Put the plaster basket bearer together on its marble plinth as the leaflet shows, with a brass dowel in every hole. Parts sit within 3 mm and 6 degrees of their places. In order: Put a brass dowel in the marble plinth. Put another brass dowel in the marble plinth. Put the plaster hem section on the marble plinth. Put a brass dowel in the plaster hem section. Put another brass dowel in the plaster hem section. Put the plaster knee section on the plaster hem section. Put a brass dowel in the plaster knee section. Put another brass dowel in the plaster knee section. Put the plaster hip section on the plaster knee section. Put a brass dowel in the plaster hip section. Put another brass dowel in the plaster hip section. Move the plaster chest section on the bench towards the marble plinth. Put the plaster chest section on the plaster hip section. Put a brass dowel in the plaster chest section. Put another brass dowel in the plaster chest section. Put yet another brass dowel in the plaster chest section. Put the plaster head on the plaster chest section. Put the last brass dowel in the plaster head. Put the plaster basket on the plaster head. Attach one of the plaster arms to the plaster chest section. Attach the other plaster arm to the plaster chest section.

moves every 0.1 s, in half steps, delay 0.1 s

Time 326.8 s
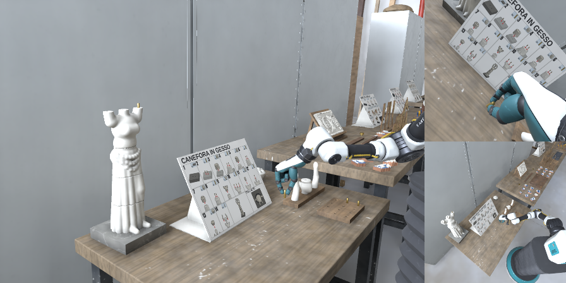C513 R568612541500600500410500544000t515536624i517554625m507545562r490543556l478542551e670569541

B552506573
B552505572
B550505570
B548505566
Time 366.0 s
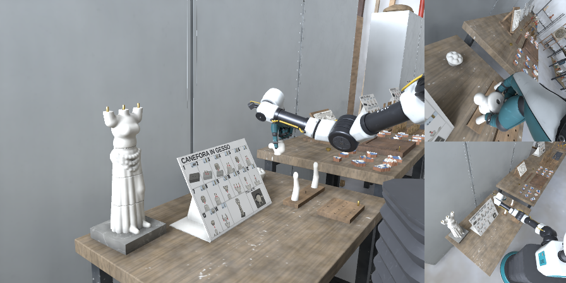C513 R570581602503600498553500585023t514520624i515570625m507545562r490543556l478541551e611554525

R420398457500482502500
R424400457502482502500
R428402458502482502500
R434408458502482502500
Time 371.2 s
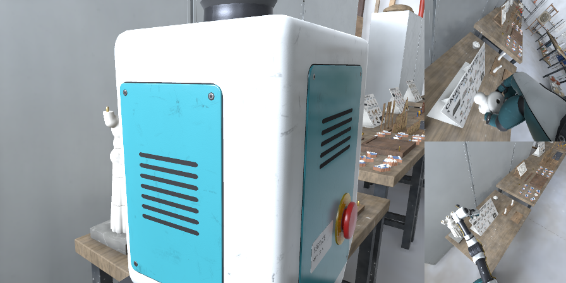C513 R492545528501600500570500571023t515520624i515570625m507545562r490543556l478541551e498536444

B542503484
B538503486
B532503488
B526503490
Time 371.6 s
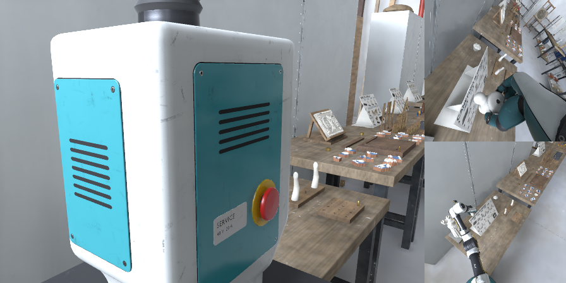C513 R486545538501600500573500568023t515520624i515570625m507545562r490543556l478541551e489536454

B520502493
B513501495
B505500498
hold
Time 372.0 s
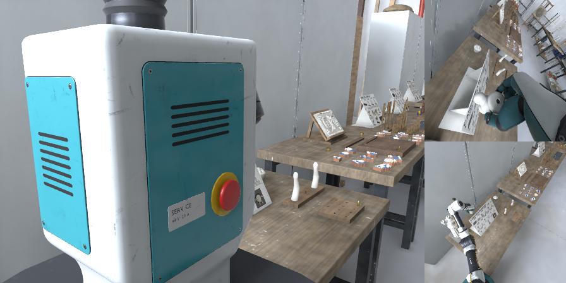C513 R483544543501600500575500566023t515520624i515570625m507545562r490543556l478541551e484537459

Rt500517496
hold
hold
hold
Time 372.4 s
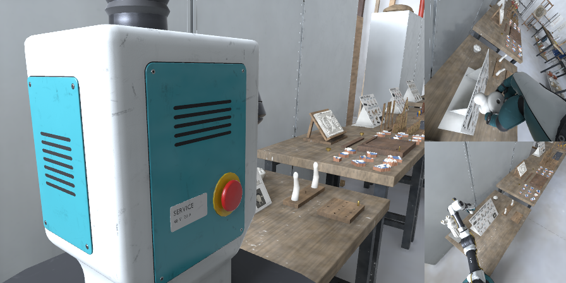C513 R484544542500600500575500566023t514520624i515570625m507545562r490543556l478541551e484536459

hold
hold
hold
hold
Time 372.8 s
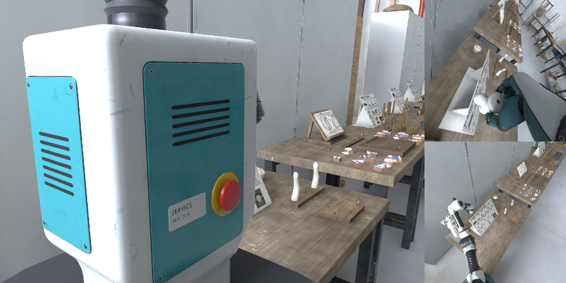C513 R483545543501600500575500566023t514520624i515570625m507545562r490543556l478541551e483536459

hold
R481480489
R457462479
R434442468500500498500
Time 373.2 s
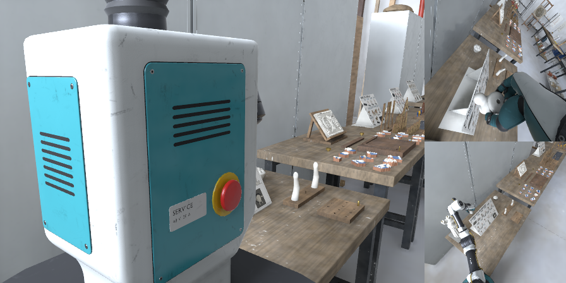C513 R482544542500600500575500566023t514520624i515570625m507545562r490543556l478541551e482536459

R420432461500498496500
R408426456502494496500
R402424456502492496500
R399426454502490494500
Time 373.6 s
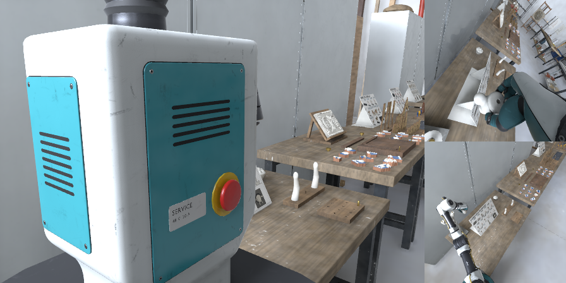C513 R469533537502600500574498567023t514520624i515570625m507545562r490543556l478541551e470528455

R397430452502486494500
R399446454500484500500
R406460460498484506500
R426480469498486508500
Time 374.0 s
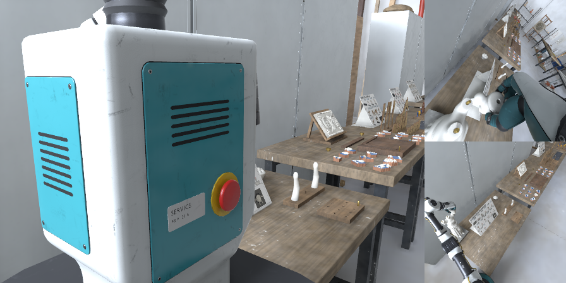C513 R445518526505600502567495574023t514520624i515570625m507545562r490543556l478541551e456516448

R447496477498490506500
R471516486498494504500
R488526493
R498520496
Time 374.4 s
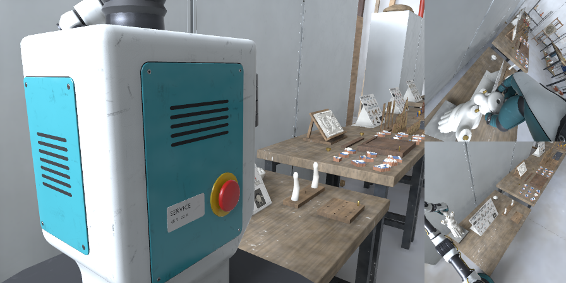C513 R433517522502600500562499579023t514520624i515570625m507545562r490543556l478541551e452513444

hold
R500496494
hold
hold
